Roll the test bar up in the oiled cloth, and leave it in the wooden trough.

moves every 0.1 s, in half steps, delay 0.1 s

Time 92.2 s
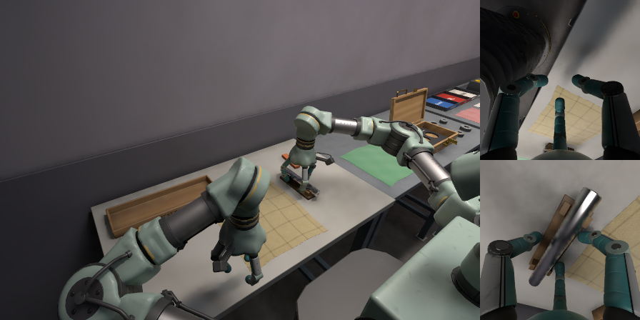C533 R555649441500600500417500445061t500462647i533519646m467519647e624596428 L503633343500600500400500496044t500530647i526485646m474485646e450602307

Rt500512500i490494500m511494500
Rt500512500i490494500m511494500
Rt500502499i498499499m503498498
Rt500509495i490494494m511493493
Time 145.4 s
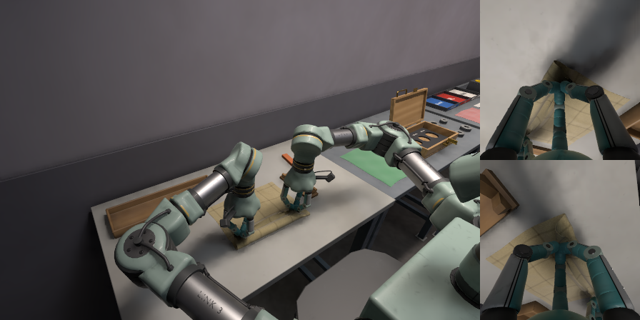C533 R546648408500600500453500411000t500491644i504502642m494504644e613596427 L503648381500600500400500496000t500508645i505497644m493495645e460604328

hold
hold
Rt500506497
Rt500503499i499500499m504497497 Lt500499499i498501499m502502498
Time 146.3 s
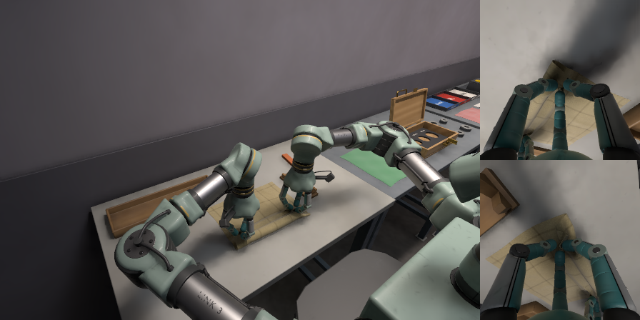C533 R546648408500600500453500411014t500484646i513507645m487507646e613596427 L503648382500600500400500496015t500516646i513493646m487492645e460604328

R500494500 L500494497
R500490503 L499488498
R501484504 L499482498
R504478505 L497478500
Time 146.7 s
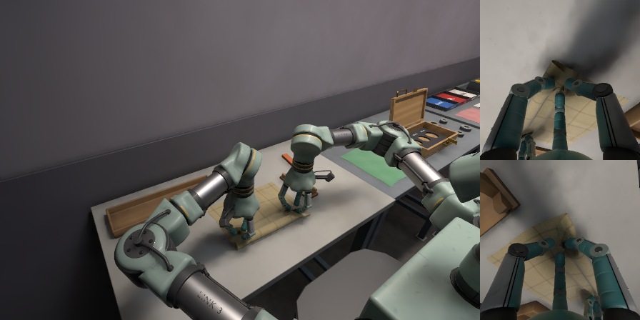C533 R546648409500600500453500412020t500482647i515509647m484509646e613596427 L503647382500600500400500496021t500519646i516491647m484491646e460603328

R505474504 L499474498
R507472503 L499472498500502500500
R507472500 L499470496500504500500
R507472500 L499470496
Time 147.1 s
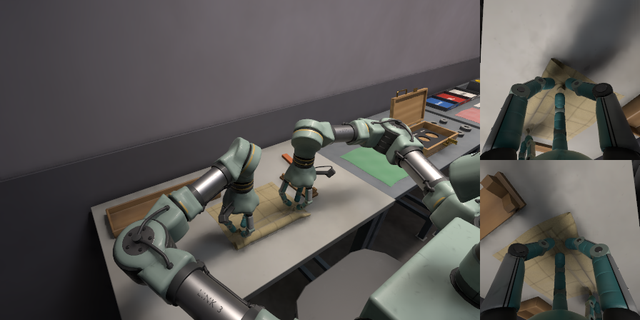C533 R546644410500600500454500411020t500482647i515509647m484509646e614593427 L502644382500600500400500497021t500519646i516491647m484491646e460600328

R506472501 L498470494500504500500
R506474501 L498472494
R506478501 L498476494
R507482500 L499480496501502502500
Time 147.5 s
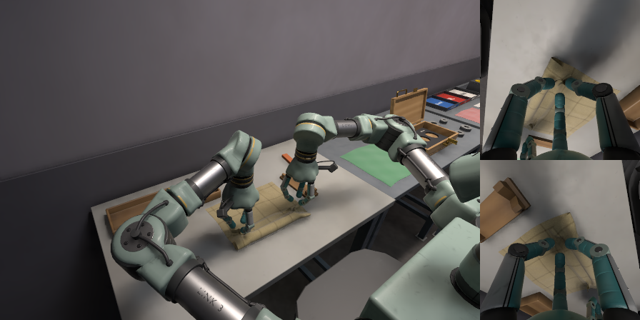C533 R547640410500600500454500411020t500482647i515509647m484509646e615591427 L502640381500600500400500499021t500519646i516491647m484491646e460598327

R504488499
L502492496
hold
hold
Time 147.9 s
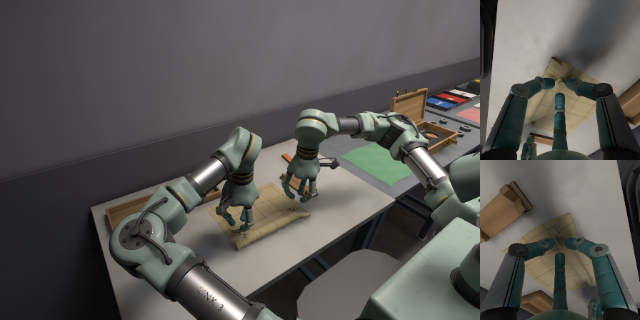C533 R548638410500600500453500412020t500482647i515509647m484509646e615589426 L502637381500600500400500500021t500519646i516491647m484491646e460596327

hold
R503496500500498500500t500496500i504502500m497502500 L504496499501502502500t500504500i504498500m496498500
R505492504500496500500t500488500i511506500m490506500 L510494500502506503500t500512500i510494500m490494500
R506490508500496500500t500480500i518510500m483510500 L514494499506510505500t500511500
R507490510500496500500t500475500i522513500m478513500 L517494500507512507500i507496500
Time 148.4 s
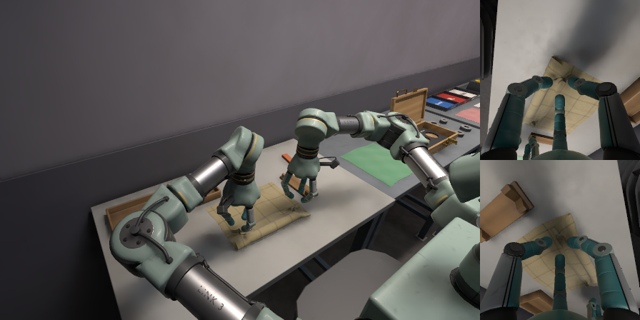C533 R548638411500600500455500411034t500474647i521512647m479512646e616589426 L502637381499600501400499502034t500526646i521488647m479487646e461595327

R507492510500494500500t500474500i524514500m476514500 L518492501509512509500
R507492510500492500500t500474500i524514500m475514500 L518490501508514511500
R507490513500492500500t500476500i525514500m475514500 L520490503508516511500
R507488513500492500500t500473499i524514499m476514499 L520492500511516512500
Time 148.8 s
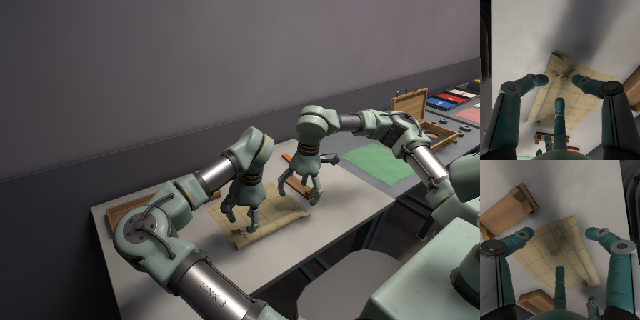C533 R549636413500600500458500409099t500441647i550529647m450529647e617588426 L505636382494600506401493509044t500530646i526485647m474485646e462594328

R508486514501492502500t500483500i518510499m483510499 L521492502511518512500
R508486514501492502500 L523490501512518513500
R509488516500490500500t500495499 L524490502512520513500
R510490517500490500500t500497499 L526492501512520513500
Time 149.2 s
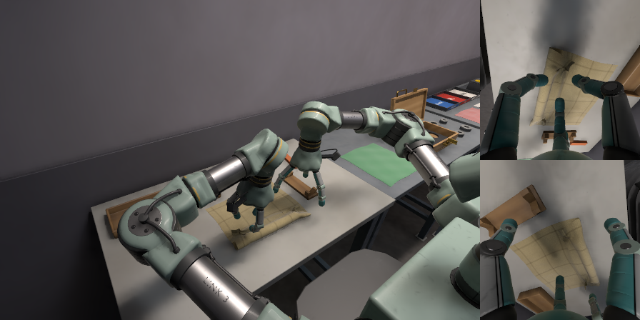C533 R550635416499600500462500407142t500420647i571541646m429541646e619587426 L508635383487598513403485518044t500530646i526485647m474485646e463591330

R511492519500490500500 L524494502512520513500
R510492520500490500500 L524494502513522515500
R509492519502490499500 L525492504513522515500
R509492519502488499500 L528494504515522517500
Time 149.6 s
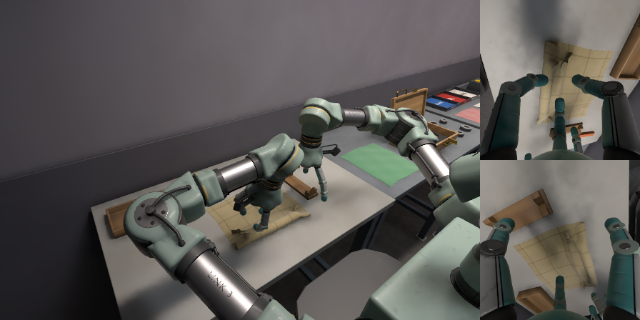C533 R552634420500600499469499405142t500417646i571541647m429541646e621585426 L513634384480595523408474530044t500530646i526485647m474485646e466588333

R507494520500488500500 L526494506515522517500
R508496521500488500500 L524496505515524517500
R508496521500488500500 L521498502515524517500
R508496521500486500500 L517500500514522519500
